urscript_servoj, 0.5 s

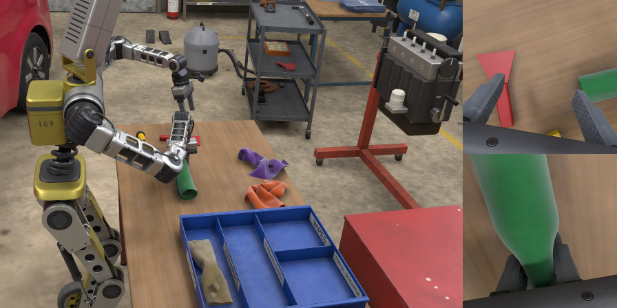R joints 56 2 -74 85 54 -99 -15, 395 57 53, 3 0 -100, 100 0 3, 25. L joints 90 69 -91 109 87 -74 12, 455 293 182, 23 -13 -97, -49 -87 0, 80. Torso joints 434. Base. Camera 96 -1705 1130, 24 84 -49, 97 -23 7
servoj([0.9859, 0.0399, -1.2960, 1.4887, 0.9342, -1.7273, -0.2593]) # right
rq_move(197) # right
servoj([1.5785, 1.1996, -1.5921, 1.9102, 1.5173, -1.2990, 0.2021]) # left
rq_move(71) # left
set_torso([0.434])
set_base([0.000, 0.000, 0.0000])

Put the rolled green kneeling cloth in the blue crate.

servoj([1.0635, 0.0937, -1.2510, 1.5963, 0.9804, -1.8024, -0.2335]) # right
rq_move(202) # right
servoj([1.5804, 1.1996, -1.5911, 1.9104, 1.5186, -1.3014, 0.2022]) # left
set_torso([0.433])
set_base([0.000, 0.000, 0.0002])
